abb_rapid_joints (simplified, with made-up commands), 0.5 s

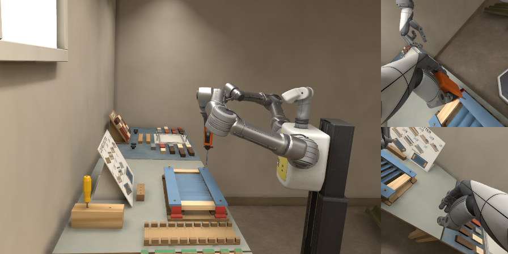R joints 94 112 -69 133 99 -65 35, 493 -401 1136, 0 0 -100, 98 20 0, 18, tips 16 34 134, 26 68 135, 7 68 135, -11 43 71. L joints 102 38 -61 104 116 -68 -6, 499 -114 1126, -2 5 -100, 15 99 5, 36, tips 14 -24 134, 25 -75 135, 7 -76 135, -11 -73 131. Torso joints 633. Base. Camera 484 1606 1475, 7 -98 -18, -99 -8 6
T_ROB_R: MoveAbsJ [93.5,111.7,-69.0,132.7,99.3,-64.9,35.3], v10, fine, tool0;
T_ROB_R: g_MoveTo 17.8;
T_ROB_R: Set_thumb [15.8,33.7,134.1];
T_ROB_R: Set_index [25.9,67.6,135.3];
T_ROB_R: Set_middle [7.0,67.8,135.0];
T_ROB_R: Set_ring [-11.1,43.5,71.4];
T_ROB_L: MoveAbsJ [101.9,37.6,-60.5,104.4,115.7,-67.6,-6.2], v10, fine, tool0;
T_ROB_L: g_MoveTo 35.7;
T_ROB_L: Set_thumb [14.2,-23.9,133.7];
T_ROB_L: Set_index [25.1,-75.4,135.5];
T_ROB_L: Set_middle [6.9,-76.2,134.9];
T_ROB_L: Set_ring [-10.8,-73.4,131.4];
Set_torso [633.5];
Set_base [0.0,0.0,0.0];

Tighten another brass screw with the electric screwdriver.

T_ROB_R: MoveAbsJ [93.6,111.7,-69.0,132.8,99.4,-65.0,35.5], v10, fine, tool0;
T_ROB_R: g_MoveTo 18.3;
T_ROB_R: Set_thumb [15.6,33.7,134.8];
T_ROB_R: Set_index [26.0,68.4,135.3];
T_ROB_R: Set_middle [7.0,68.0,135.0];
T_ROB_R: Set_ring [-11.1,43.5,71.5];
T_ROB_L: MoveAbsJ [103.1,30.5,-61.5,97.7,112.8,-67.1,-7.1], v150, fine, tool0;
T_ROB_L: g_MoveTo 20.8;
T_ROB_L: Set_thumb [15.3,-65.0,118.1];
T_ROB_L: Set_index [22.3,-51.4,127.5];
T_ROB_L: Set_middle [6.0,-63.1,130.7];
T_ROB_L: Set_ring [-10.0,-67.5,130.0];
Set_base [0.0,0.1,0.0];
